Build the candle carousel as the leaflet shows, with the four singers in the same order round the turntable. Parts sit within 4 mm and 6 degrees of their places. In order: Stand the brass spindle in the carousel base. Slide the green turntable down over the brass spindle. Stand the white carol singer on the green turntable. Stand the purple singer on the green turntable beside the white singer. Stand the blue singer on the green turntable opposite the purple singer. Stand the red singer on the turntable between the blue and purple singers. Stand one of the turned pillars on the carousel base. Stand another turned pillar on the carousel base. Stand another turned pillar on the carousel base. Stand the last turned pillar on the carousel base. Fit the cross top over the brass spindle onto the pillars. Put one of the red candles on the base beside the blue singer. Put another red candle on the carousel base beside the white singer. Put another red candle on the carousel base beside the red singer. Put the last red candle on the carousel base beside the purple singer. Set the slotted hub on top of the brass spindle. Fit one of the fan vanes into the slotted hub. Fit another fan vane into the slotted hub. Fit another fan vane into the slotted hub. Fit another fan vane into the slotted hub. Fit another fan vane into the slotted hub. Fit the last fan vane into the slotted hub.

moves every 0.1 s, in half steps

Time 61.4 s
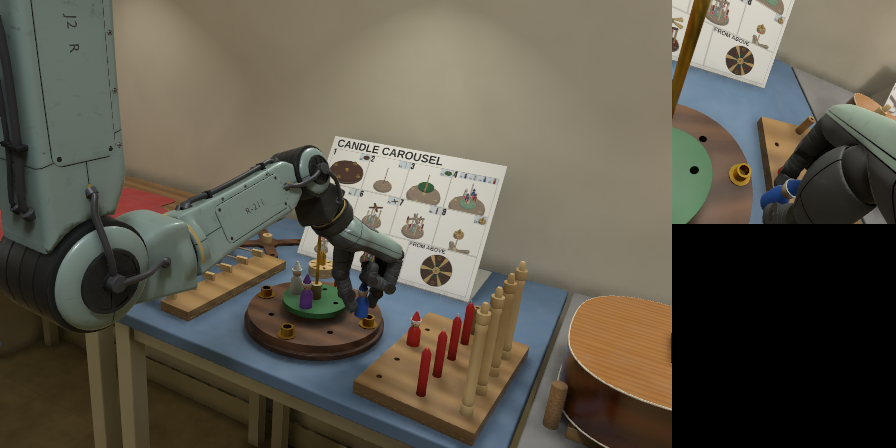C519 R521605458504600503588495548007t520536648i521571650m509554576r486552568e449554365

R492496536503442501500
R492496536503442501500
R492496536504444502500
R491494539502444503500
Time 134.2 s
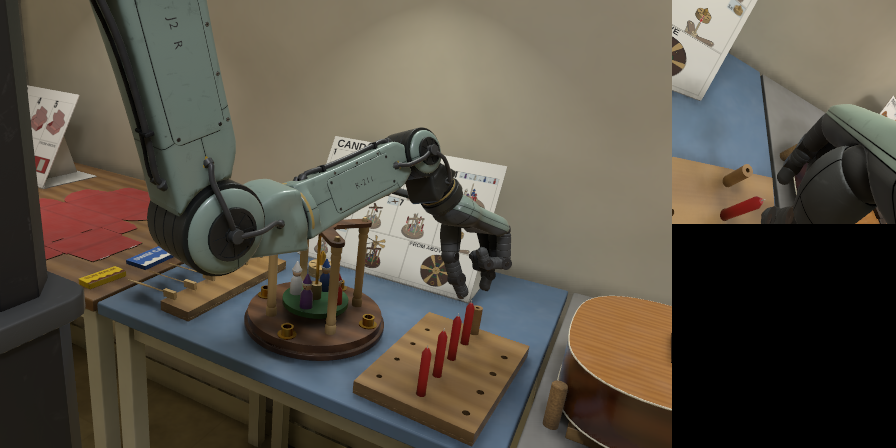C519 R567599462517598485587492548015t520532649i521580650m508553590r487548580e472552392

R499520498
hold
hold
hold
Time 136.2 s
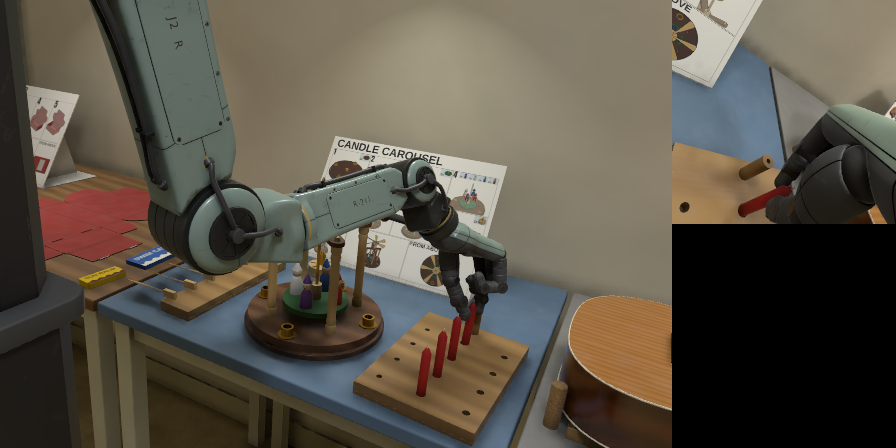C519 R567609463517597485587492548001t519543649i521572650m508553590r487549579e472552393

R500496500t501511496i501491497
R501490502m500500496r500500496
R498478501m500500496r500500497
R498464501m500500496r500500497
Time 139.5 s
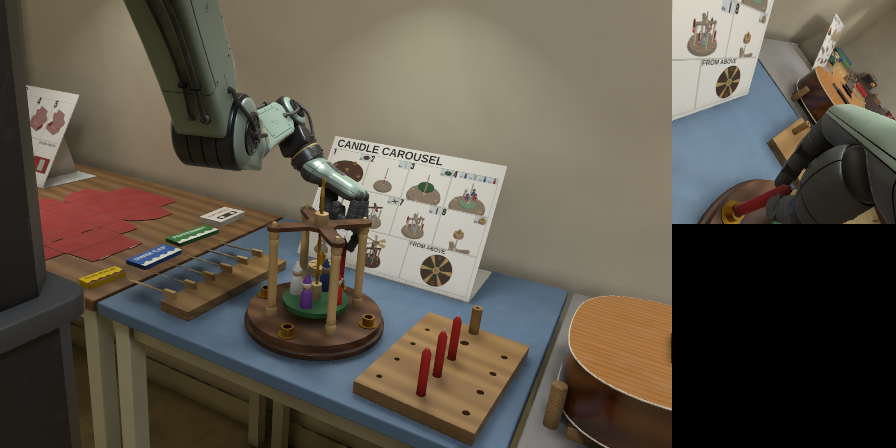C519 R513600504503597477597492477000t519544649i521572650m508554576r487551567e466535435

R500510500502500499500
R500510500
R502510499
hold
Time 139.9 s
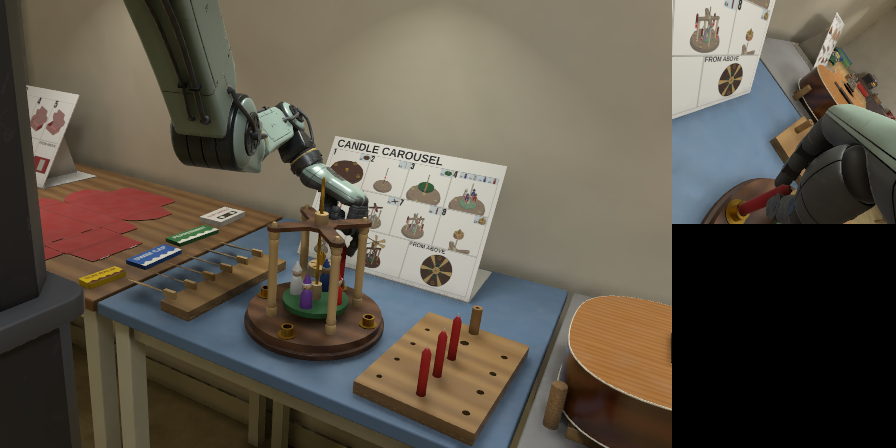C519 R513602504504597478597491477000t519544649i521572650m508554576r487551567e466535435

hold
hold
Rt501507498i501493498r500501500
R499498498t500502499i500498499
Rt500499500i500501500r500499500
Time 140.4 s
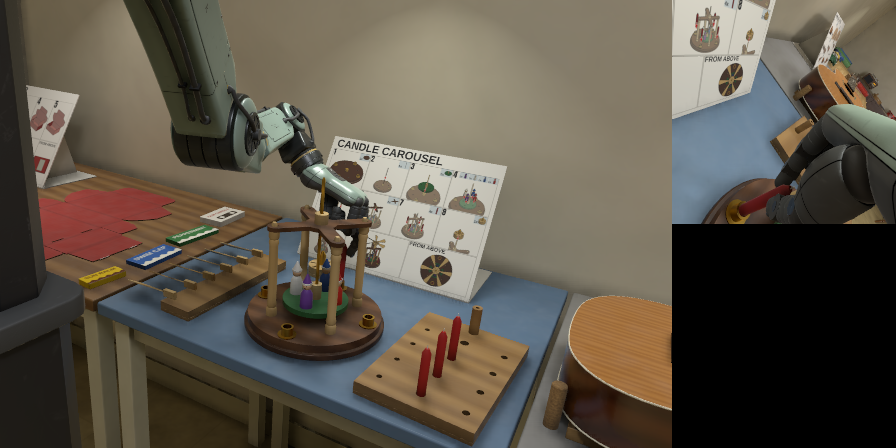C519 R513602504504597478597491477000t519543649i521572650m508554576r487551567e466536435

Rr500499500
Rt500499500i500501500
Ri500501500
Rt500497500i499503500
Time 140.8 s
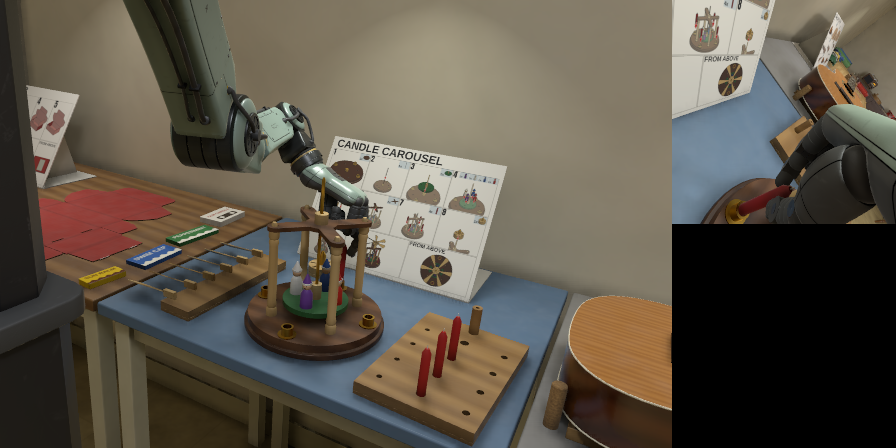C519 R513602504504597478597491477003t519542649i521574650m508554576r487550567e466536435

R500498500t501492500i499507500m500499503r500499504
R500486500t501491500i499507500m500500505r500499506
R500472500m500497507r500499506
R503456498i500501500m500499508r500499507
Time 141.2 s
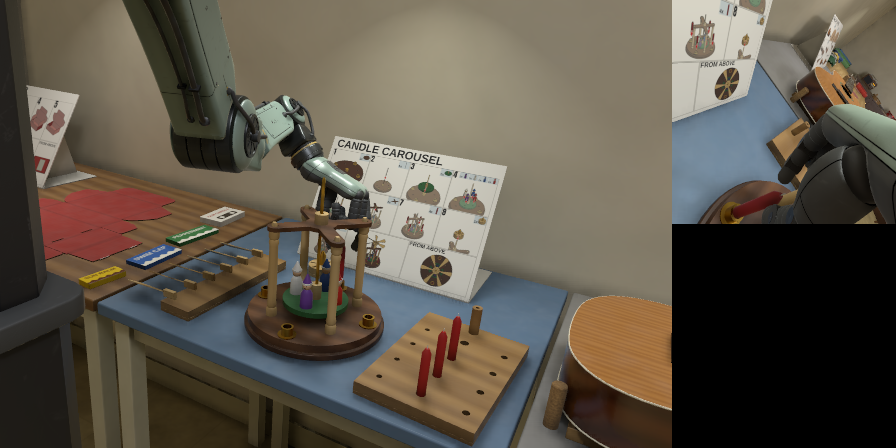C519 R513599504504598478597491477014t520533649i520581650m508552581r487549573e466536435

R508444495i500499500m500501505r500499506
R521436489498496501500m500502504
R536432482497490502500m500500503r500500503
R554428473494486502500m500500503
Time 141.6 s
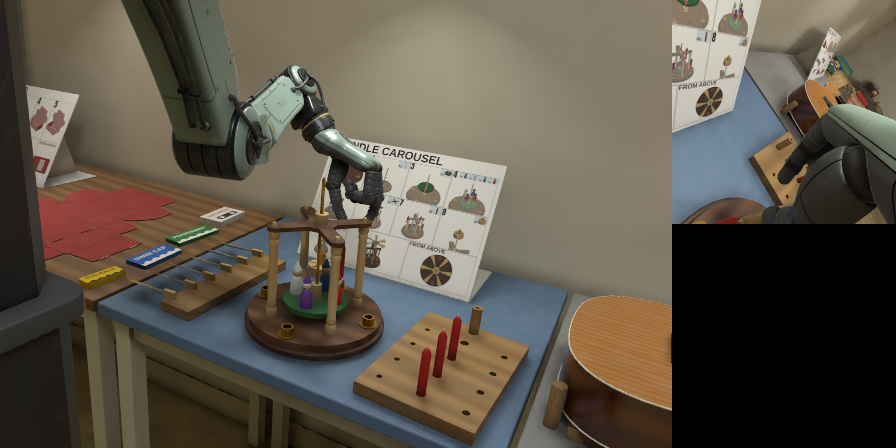C519 R519583501504597477598492482015t520533649i520581650m508552587r487548579e467538432

R564430463493484500500
R567450452493482500500m500500502
R567474441493480500500
R568500428490476499500
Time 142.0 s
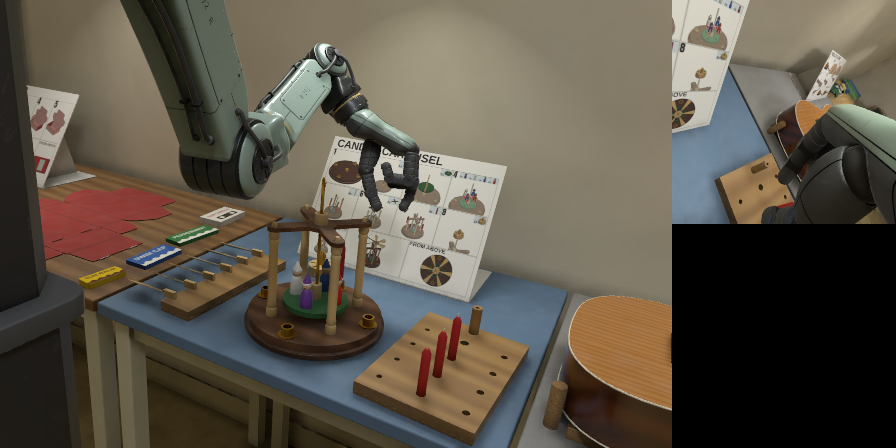C519 R534574490507596473600492498014t520533649i520581650m508552590r487548580e472541424

R566522415490474499500
R562538408492476498500
R558548406493476497500
R556552409493476497500
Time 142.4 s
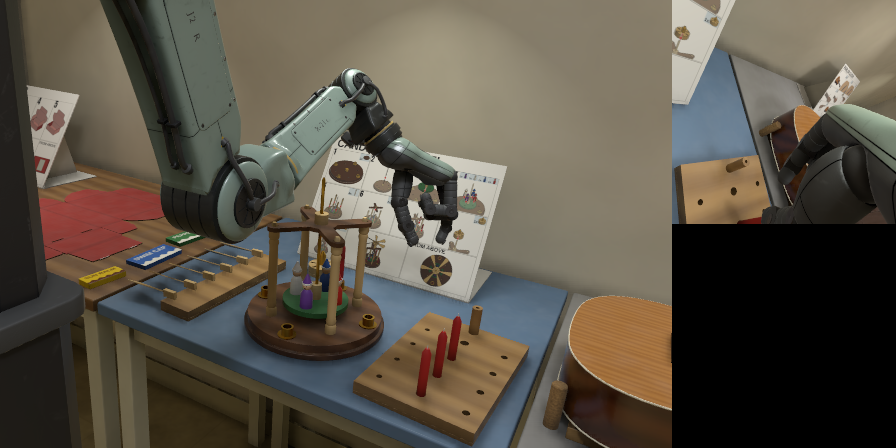C519 R548582469513594469598492517014t520533649i520581650m508552590r487548580e471549406

R551554417493478497500
R543554427495482496500
R536552437495484496500
R526546452498488497500
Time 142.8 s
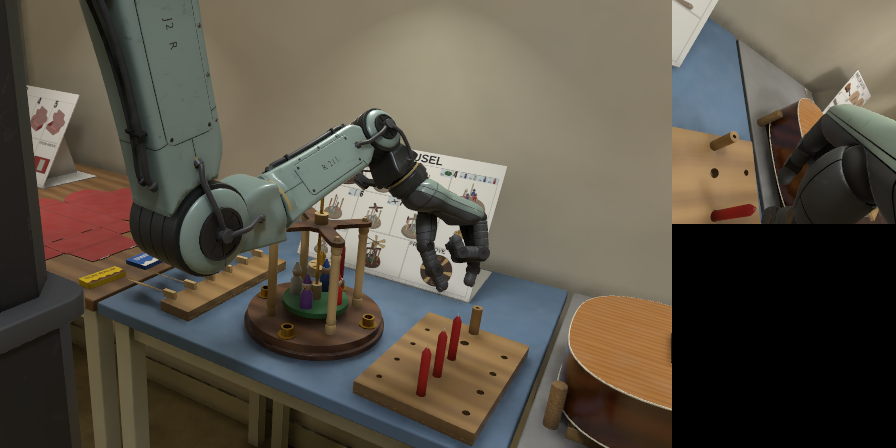C519 R557592455518593467595492530014t520533649i520581650m508552590r487548580e467552392

R517542470499492498500
R509536487
R502530496
R498518501
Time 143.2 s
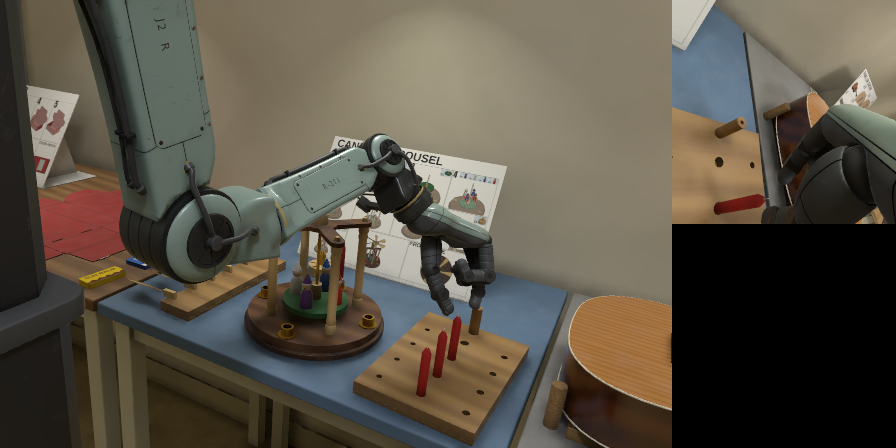C519 R559601451520592467594492533014t520533649i520581650m508552590r487548580e466553389

R498506501
hold
hold
R500510500500498500500
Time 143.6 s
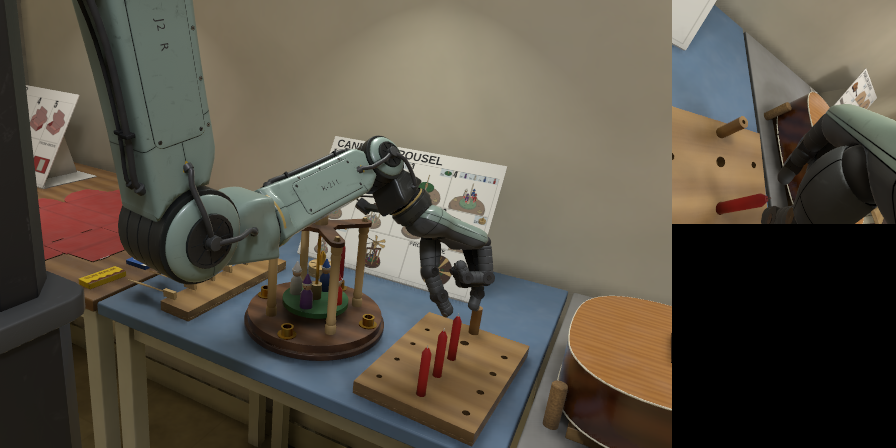C519 R559601451520592467594491533014t520533649i520581650m508552590r487548580e466553389

R499522498
R499530498
R502530499
R502524499
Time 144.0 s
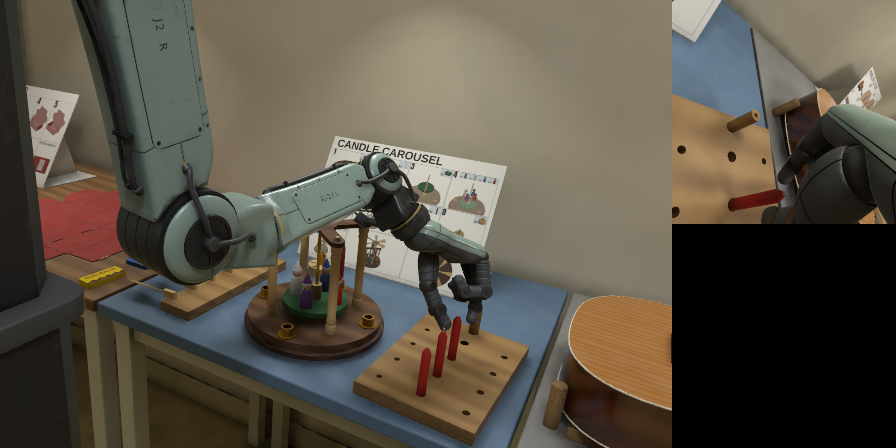C519 R559608450520592467594492534014t520533649i520581650m508552590r487548580e465553389

R499516498t500502500
R498508501t500505500i500496500
R498504501
Rt500505500
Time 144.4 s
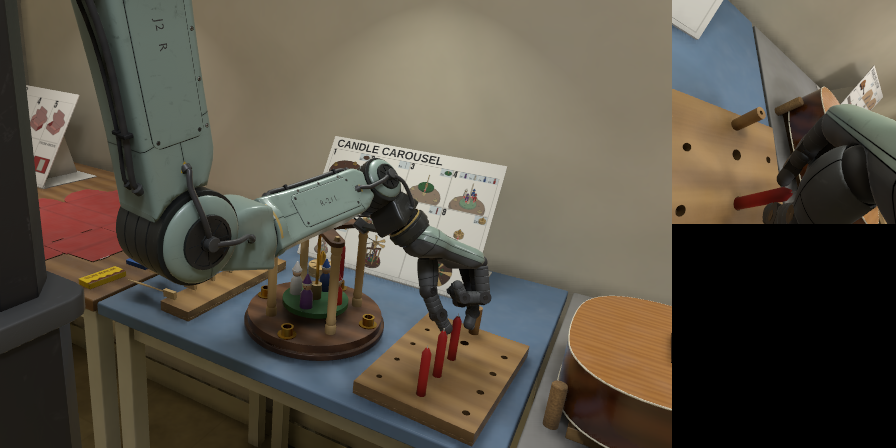C519 R559609450520592467594491534008t520537649i521577650m508552590r487548580e465553388

Rt500504500i501496500
Rt500504500i501496500
Rt499504500i500496500
Rt499504500i500496500
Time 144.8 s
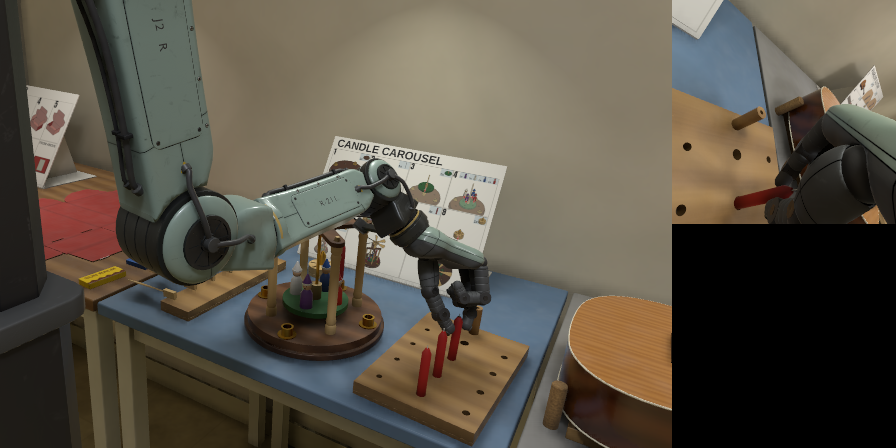C519 R559609450520592468594491534002t519541649i521573650m508552590r487548580e465553388

Rt500504500i500496500
Rt500501500i500499500
Rt501504499i501496499m500500499r500500499
R500496500t501508497i501493497m500500496r500500496
R500490500t501510497i501491497
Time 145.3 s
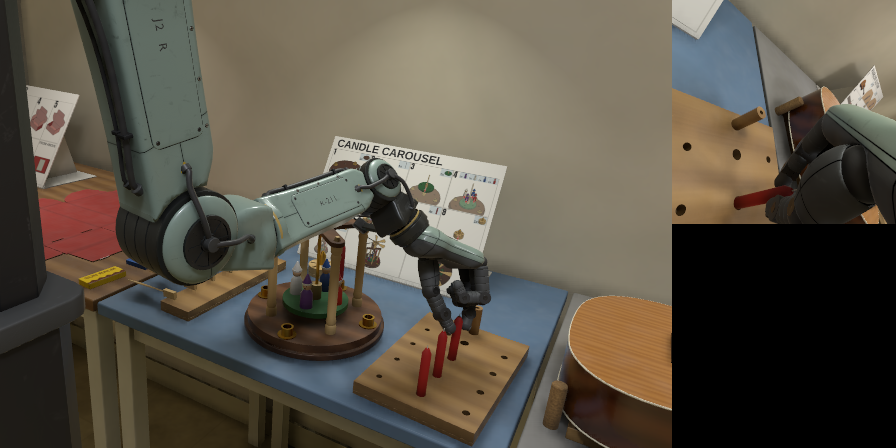C519 R559609450520592468594491534000t520543649i521572650m508552588r487548579e465553388

R500478500i501491497m500500496r500500496
R498464501t501510497i502490497m500500496r500500497
R493458500m500500496r500500497
R483458499499498498500m500500496r500500497
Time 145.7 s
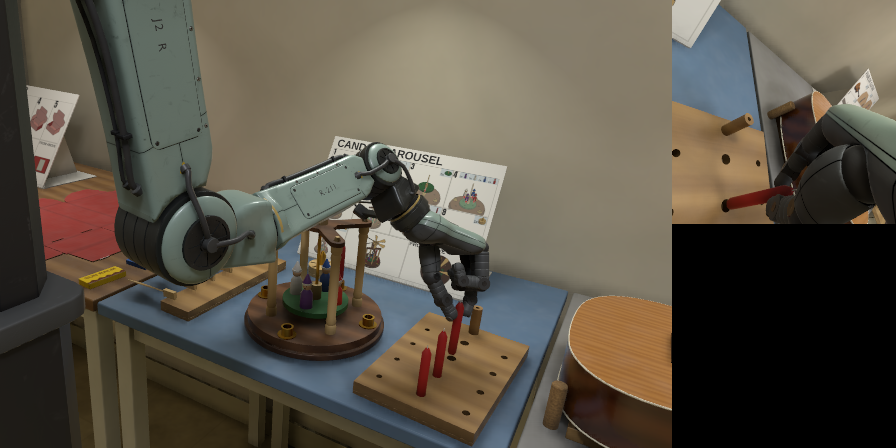C519 R558602450520592468594491534000t520544648i522571650m508552583r487549574e465553388

R460456497497496499500m500500496r500501497
R437454495497494499500
R417450496497490499500m500500496r500501497
R401446494496490500500
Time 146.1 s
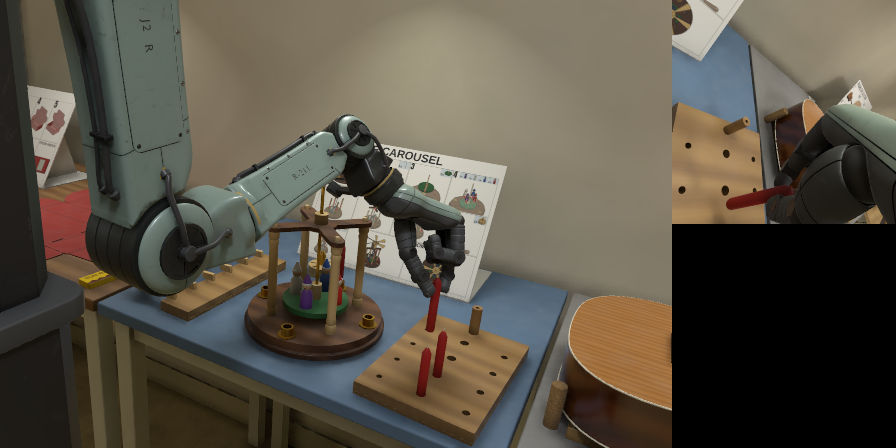C519 R545592450523592468592490539000t520544648i522572650m508552579r487550571e459554382

R395446496496488500500m500501497r500501497
R392452498496488500500
R391456501497488502500
R391458504497486502500m500501499r500501499
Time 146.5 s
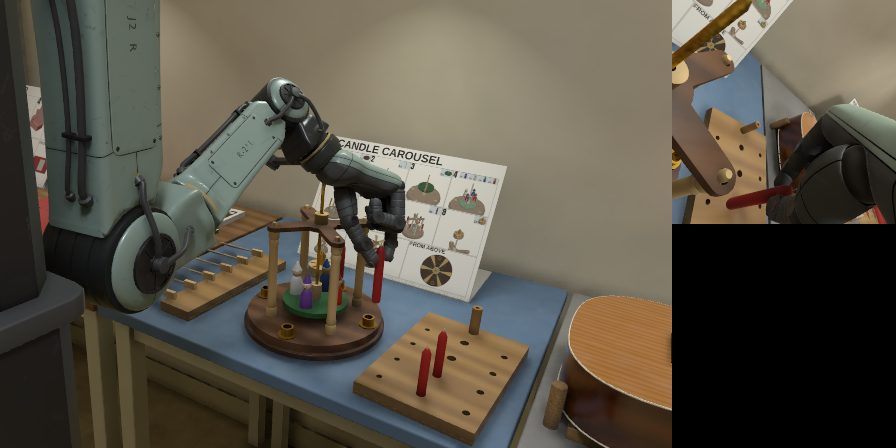C519 R522580449527591468587490548000t520544648i522572650m508553576r487551568e454554372

R392464510498484501500
R394470516498484501500
R395478525498480504500
R394488535498478504500
